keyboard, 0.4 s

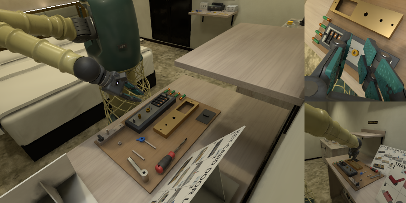R -109 428 610, 62 74 26, -35 56 -75, 22. Base. Camera 620, -6 61 79, 100 9 0

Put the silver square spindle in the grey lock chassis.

> a59 f37 s27 k4 e1 j17
